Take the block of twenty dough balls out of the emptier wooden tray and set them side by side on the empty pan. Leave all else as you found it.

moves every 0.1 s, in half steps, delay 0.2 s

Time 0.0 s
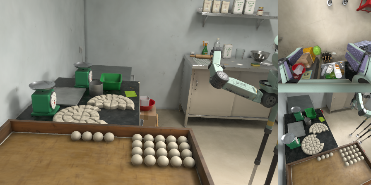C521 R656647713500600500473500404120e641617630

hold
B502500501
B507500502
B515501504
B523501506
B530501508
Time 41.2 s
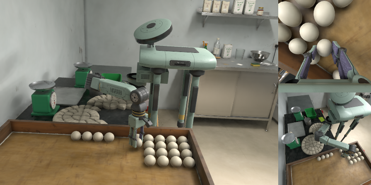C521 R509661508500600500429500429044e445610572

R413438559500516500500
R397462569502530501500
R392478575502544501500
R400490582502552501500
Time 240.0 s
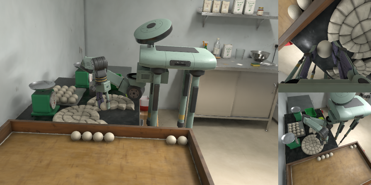C521 R457643566512599502425508565045e422608647

R433500608502556501500
R429496609502558501500e552526628
R429496607501558498500
R427496605501558498500e581502610
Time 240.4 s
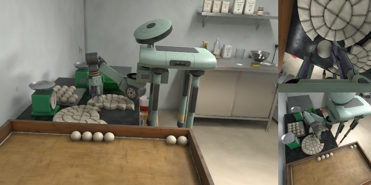C521 R443643589512599497457508590045e432613676

R429498607502558501500e594486600
R432500609502558501500
R434500606502556501500
R433500605503556500500
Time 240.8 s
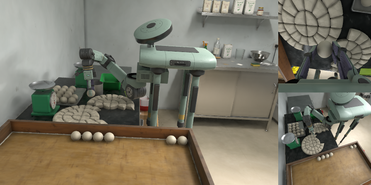C521 R429643612510599492498508600045e449614697

R434500606503556500500
R433500608502556501500e575478534
R430500608502556501500e570472525
R429502607502554501500
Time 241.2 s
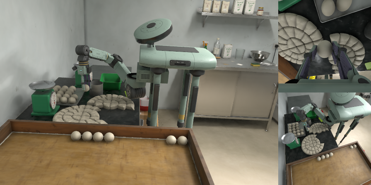C521 R415643634507599489538508592045e464614706

R429506602502548501500
R433518595502534501500
R439532587502522501500
R451548576502512501500
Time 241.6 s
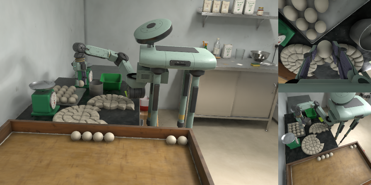C521 R401644656503599488566507575045e471613709

R462556561
R474564536
R486568512
R492564497
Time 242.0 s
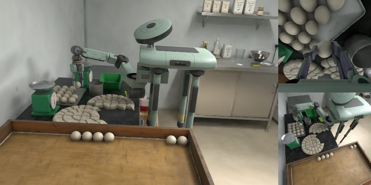C521 R394656669502599487570507571045e472619712

R495556491
R496546489
R497538490
R496526492
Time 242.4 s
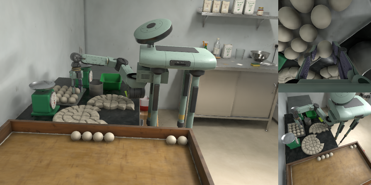C521 R392668668502599488570507571045e471625713

R497518495500500500516
R498510496
hold
R500504500
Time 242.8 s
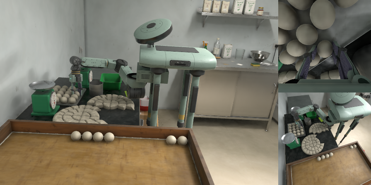C521 R392672667502599488570507571049e470627713

R502504501
hold
hold
hold
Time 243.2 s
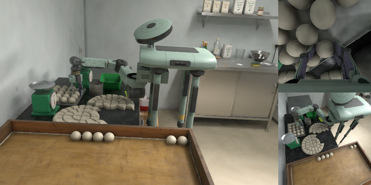C521 R392672667502599488570507571059e470627713

hold
R498466499
R499428494
R509398479
R524394460499498502500e497454485
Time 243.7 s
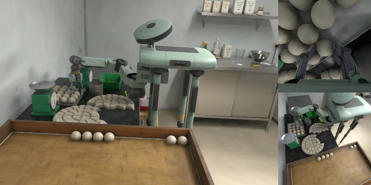C521 R392665666502599488570507571060e470623712

R542408434499492502500
R558430411499484502500
R566460397500470503500
R571480391502456504500
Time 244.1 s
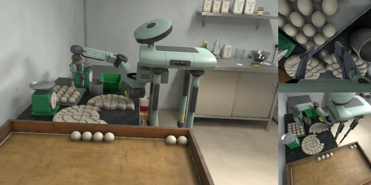C521 R399646653501599488566508575061e470614709

R575492389503448505500
R573498395503446505500
R574498393505444504500
R573498395505444504500
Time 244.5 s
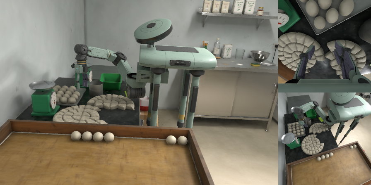C521 R414643631501600491537508593061e465610705

R571500391505442504500
R568502391506444502500e430478434
R568500391506444502500e427476422
R570500392504444501500e424480412
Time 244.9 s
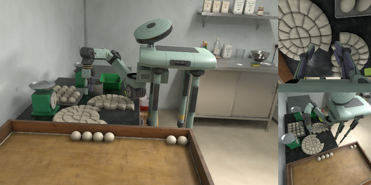C521 R428643609500600497497503600061e453605695

R574500390503444500500e411500397
R574502393503444500500e416502387
R578504398500444500500e434494384
R584502406500444500503e438504372
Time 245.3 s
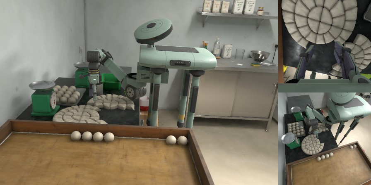C521 R443643586500600500459500591061e436603674

R591500417501444498500e448508369
R599498423502444497500e468494370
R606498433504444498500e475502361
R610498442504444498500e484508355
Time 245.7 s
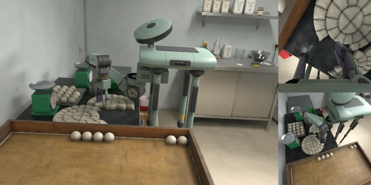C521 R461643568500600502426498567064e426602647

R611498443504444495500e503500360
R611498443504446495500e521492364
R614498442504446495500e527514346
R614498442504446495500e539518347
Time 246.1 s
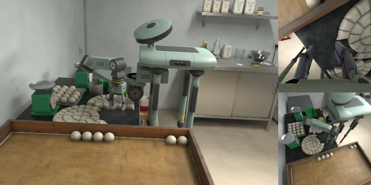C521 R484643556500600506406498533064e425601617

R609502443505446494500e555510365
R611502443505444494500e568504375
R616502441505444494500e579506381
R614504440502446494500e587508390
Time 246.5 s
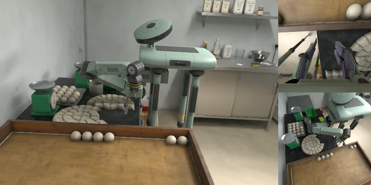C521 R508643543500599510400500493064e436603587

R617506439501446493500e593514398
R614508442501452493500
R606514446499464494500
R599520448498476496500
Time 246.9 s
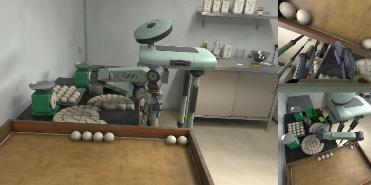C521 R532643531499599513410505457064e456606565

R582526458498488496500
R563532466
R540530475497500498500
R522526485498500499500
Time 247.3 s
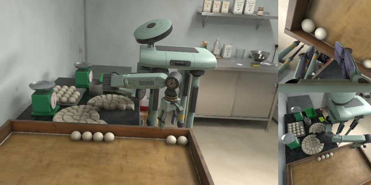C521 R550648522499599513416507446064e472608555

R506518492
R499512494
R497506498
hold
